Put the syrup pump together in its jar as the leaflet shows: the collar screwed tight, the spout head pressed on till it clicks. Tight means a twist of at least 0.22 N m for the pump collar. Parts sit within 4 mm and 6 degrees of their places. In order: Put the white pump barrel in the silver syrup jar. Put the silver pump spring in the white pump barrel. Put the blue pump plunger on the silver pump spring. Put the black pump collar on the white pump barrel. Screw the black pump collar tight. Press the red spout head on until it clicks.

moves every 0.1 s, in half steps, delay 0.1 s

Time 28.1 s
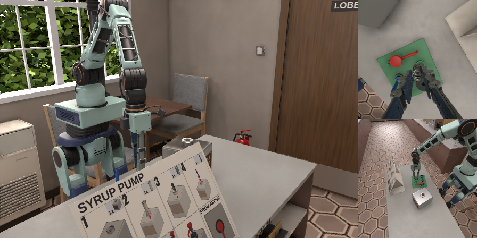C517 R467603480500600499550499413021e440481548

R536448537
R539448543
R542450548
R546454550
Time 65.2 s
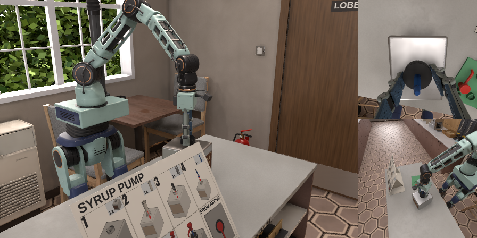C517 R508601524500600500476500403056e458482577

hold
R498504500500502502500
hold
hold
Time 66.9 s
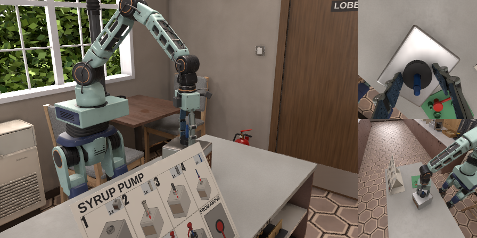C517 R507602524499600499549499413068e455480572

R500500498500392500500
R500500500502392500500
R500500500502394500500
R500500500500394498500e478498467
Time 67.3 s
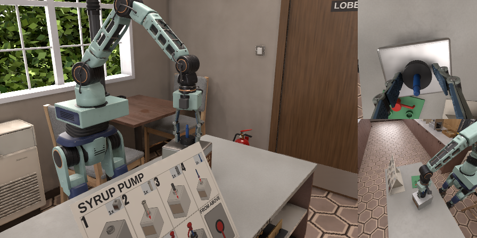C517 R507602523500600499597500476068e451479566

R500500500500396500500
R498500500500394500500
R500500500502396500500
R500500500500394500500
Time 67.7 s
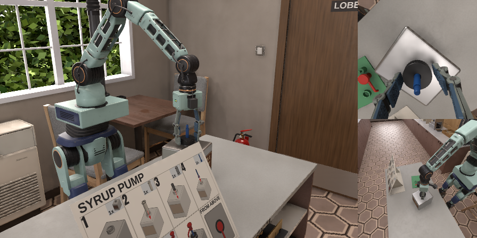C517 R507602523501600499585500553068e447479560

R500500500500394500500
R500500502500396500500
R498500500500396500500
R498500500500392500500
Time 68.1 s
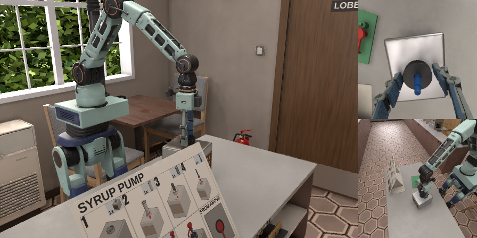C517 R508601523501600500522500598068e444479555

R500500500500394500500
R500500500500394500500
R500500500500394500500
R500500500500394500500
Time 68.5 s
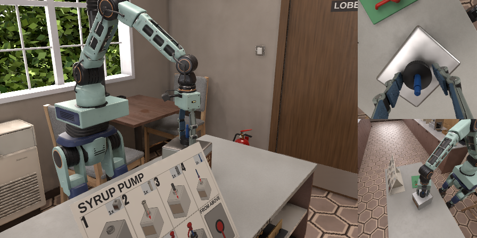C517 R508601523500600501444500583068e440480549

R500500500500396500500
R500502500500394500500
R500500500500394500500
R500500500500392500500
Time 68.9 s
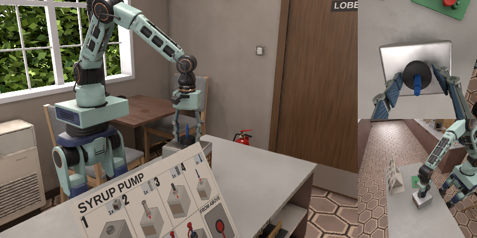C517 R508601523500600501402500518068e437482543

R500500500500396500500
R500500500500402500500
R500500500500440500500
R500500500500480500500
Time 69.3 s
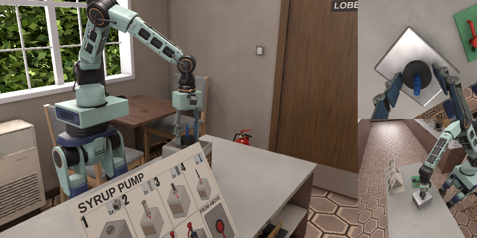C517 R508601524499600500421499438068e433486536

hold
hold
R502502500500500500494
hold
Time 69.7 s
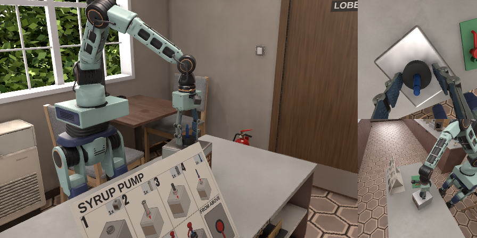C517 R508601524499600500424499436068e433486536

hold
hold
R500500500500500500494
hold
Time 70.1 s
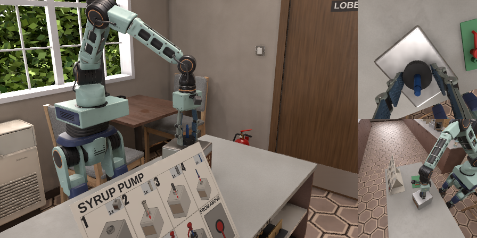C517 R508602524499600500424499435057e433486536

hold
R502500500500500500497
hold
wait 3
R500502500500516500500
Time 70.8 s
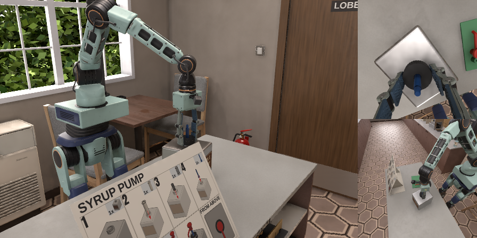C517 R508602524499600500424499435057e433486536

R500502500500536500500
R500502500500562500500
R500502500500582500500
R500502500500592500500
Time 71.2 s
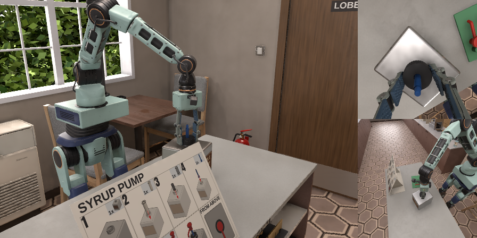C517 R508602524499600500410499457057e434485538

R500502500500594500500
R502502500500594500500
R502502500500594500500
R502502500500594500500
